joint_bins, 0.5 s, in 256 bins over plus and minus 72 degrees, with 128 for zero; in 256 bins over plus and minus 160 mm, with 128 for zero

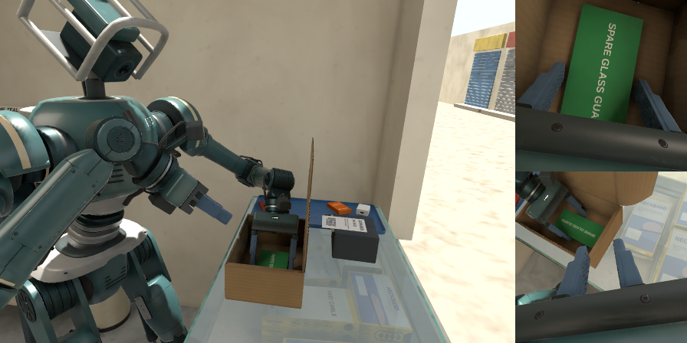R joints 58 39 -37 131 -105 83 16, 403 -54 229, 37 65 -67, 87 -50 0, 30. L joints 27 51 -35 120 -108 73 -23, 412 146 20, 20 -54 -82, -94 -35 0, 82. Torso joints 415. Base. Camera 710 -472 466, -46 83 -30, 87 49 3

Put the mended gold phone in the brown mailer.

128 128 128 128 128 128 128 69 130 129 129 130 130 130 130 207 128 128 128 128
